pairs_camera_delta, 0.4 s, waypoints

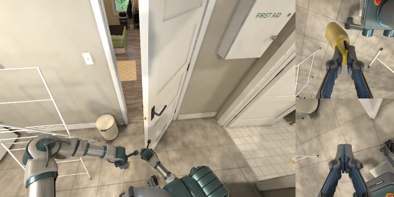R -50 466 976, -24 31 92, 91 40 10, 0. L -151 457 750, 2 71 70, 42 63 -65, 7. Base. Head -25 46. Camera 1691, 0 -69 -72

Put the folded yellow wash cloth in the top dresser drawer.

R: position x=-7 y=-67 z=-9 rotation rx=+27.9 ry=+0.3 rz=-7.6 | L: position x=+0 y=+0 z=+0 rotation rx=+0.0 ry=+0.2 rz=+0.2 grip=-2 | base forward=+0 left=+0 turn_left=+0.0
